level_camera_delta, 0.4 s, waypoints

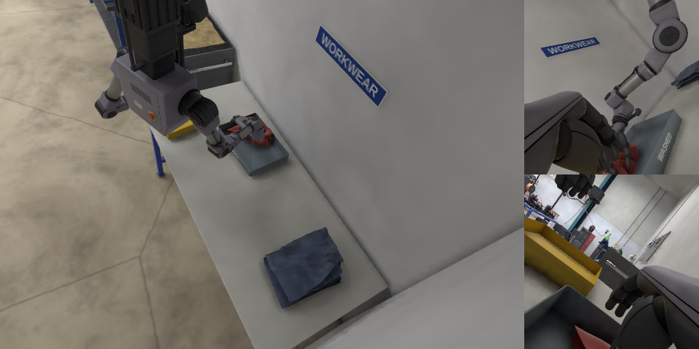R 70 1535 1423, -30 87 39, -52 -49 70, 52, tips 15 13 124, 23 80 126, 5 80 125, -14 80 122, -35 80 110. L -182 1414 1389, 62 77 -17, -74 64 21, 0, tips 14 -49 122, 21 -54 125, 5 -50 125, -11 -51 121, -29 -52 109. Base. Camera 2415, 13 81 57, 99 -16 0

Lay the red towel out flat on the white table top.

R495548503501502501496t500502500i500499500m500499500r500499500l500499500 L500500500t506473484i499519491m500509494r500500500l500500500 B500500500
